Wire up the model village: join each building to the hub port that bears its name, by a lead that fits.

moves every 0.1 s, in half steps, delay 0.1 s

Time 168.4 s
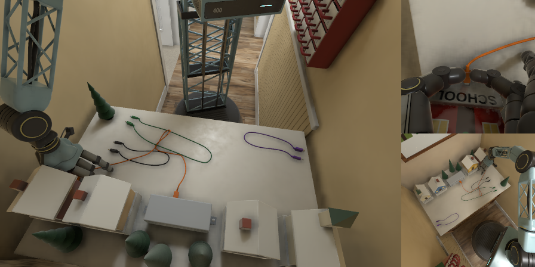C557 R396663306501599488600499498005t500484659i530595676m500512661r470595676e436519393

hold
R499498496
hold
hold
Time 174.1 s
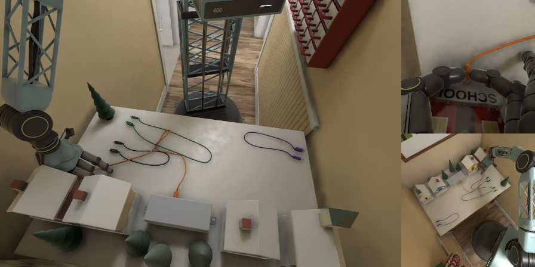C557 R396663305500599485600500499004t500484659i530595676m500512660r470595676e436519393

hold
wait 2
Rt500513491m500482489
R507500493
hold
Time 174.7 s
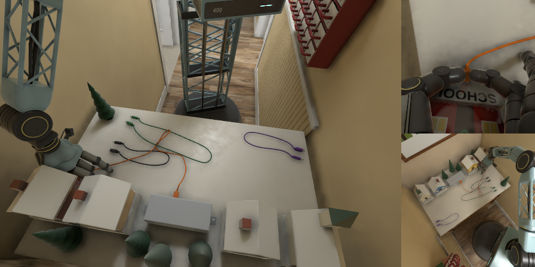C557 R396663305500599485600500500004t500484659i530595676m500512660r470595676e436519394

hold
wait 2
R500500500500500500500
hold
hold
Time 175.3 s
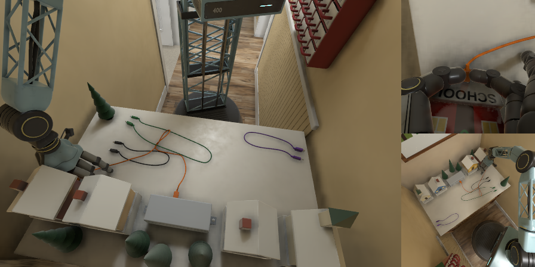C557 R396663305500599485600500500004t500484659i530595676m500512660r470595676e436519394

hold
R500500500
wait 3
Rt500509494m500487493
R503500497t500503498m500496498
R504500496t500499500m500501500
hold
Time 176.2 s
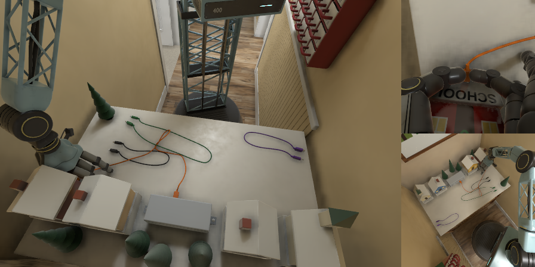C557 R396663305500599485600500500004t500484659i530595676m500512660r470595676e436519394

Rt500498500
Rm500502500
R504498499t500497500m500503500
hold
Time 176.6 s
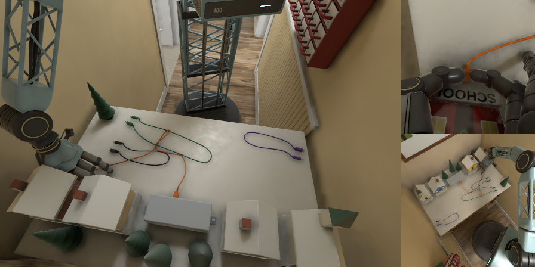C557 R396663305500599485600500500007t500483658i530595676m500513660r470595676e436519394

R501498499500500500500
hold
R500500500
R500500500r500501499
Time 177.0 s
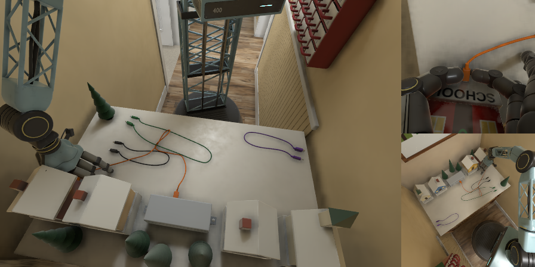C557 R396663305500599485600500501011t500481659i530595676m500515660r470594676e436519394

hold
R503502506497504497500r500502499
R507504513493506496500
R508508517493508496500
R507512516493506496500r500500501
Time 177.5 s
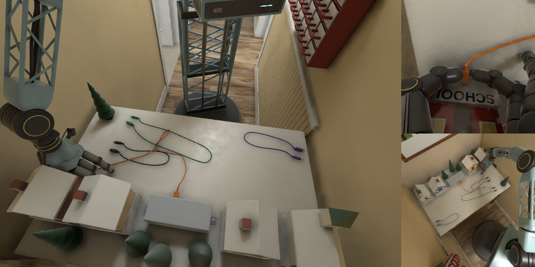C557 R397663305501598483600498499012t500480658i530595676m500515660r470596675e435518395

R506510509494504497500
hold
Rr500499500
hold
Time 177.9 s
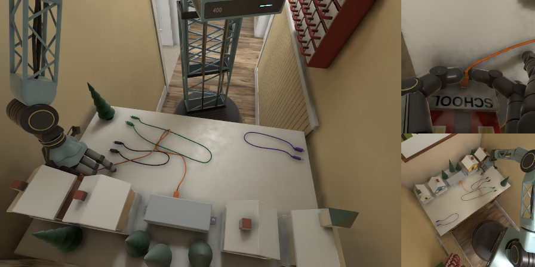C557 R398665307503598479600496495012t500480658i530595676m500515660r470596676e432518398

hold
R499504504501500499500
R496506504503498494500t500503500i500529481m500498500r500530481
Rt500506500m500494500
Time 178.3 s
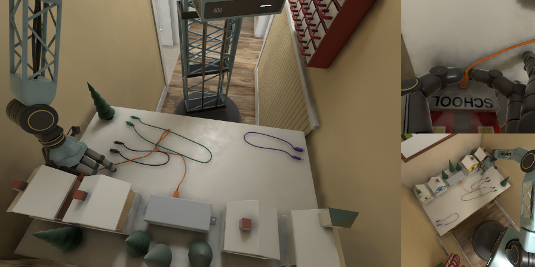C557 R398665307504598479600495495012t500480658i530595676m500515660r470595676e432518399

hold
Rt500505499m500494499
Rt500500499m500494499
Rm500494499
